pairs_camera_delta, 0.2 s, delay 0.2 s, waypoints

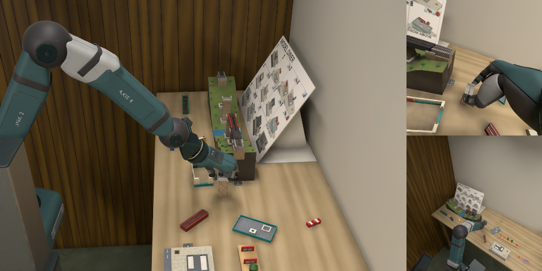R 57 117 1297, 7 59 80, 98 11 -18, 17, tips 16 24 124, 15 67 125, 7 45 63. Base. Camera 867, 1 -84 -54

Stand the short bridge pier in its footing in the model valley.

position x=-2 y=-29 z=-19 rotation rx=-0.1 ry=-0.4 rz=-0.1 grip=-15 thumb thumb_x=+1 thumb_y=+10 thumb_z=-2 index index_x=+1 index_y=-9 index_z=-3 middle middle_x=+0 middle_y=+0 middle_z=+0 | base forward=+0 left=+0 turn_left=+0.0
